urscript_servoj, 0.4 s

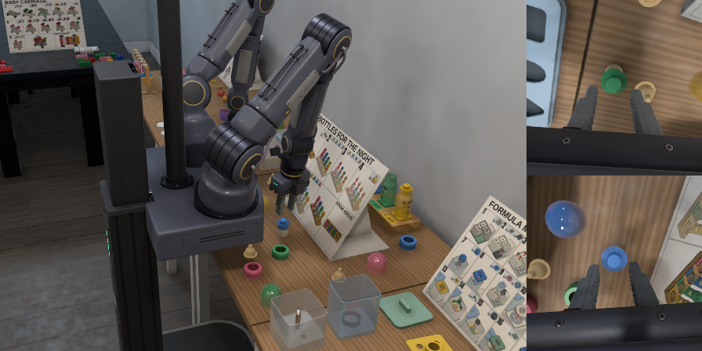R joints -28 54 -2 130 -64 8 -17, 277 -29 96, -5 14 -99, 95 32 0, 34. L joints -3 41 -39 142 -47 -9 32, 240 297 95, 0 0 -100, 20 -98 0, 37. Torso joints 595. Base. Camera -307 -1322 954, 32 82 -47, 93 -35 3
servoj([-0.4829, 0.9442, -0.0384, 2.2715, -1.1242, 0.1455, -0.3028]) # right
rq_move(177) # right
servoj([-0.0461, 0.7233, -0.6733, 2.4767, -0.8166, -0.1502, 0.5617]) # left
rq_move(168) # left
set_torso([0.595])
set_base([0.000, 0.000, 0.0000])

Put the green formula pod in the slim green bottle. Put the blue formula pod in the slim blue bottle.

servoj([-0.5648, 1.0141, -0.1420, 2.2544, -1.1491, 0.0437, -0.2571]) # right
servoj([-0.0433, 0.8225, -0.6895, 2.4586, -0.7832, -0.2344, 0.5518]) # left
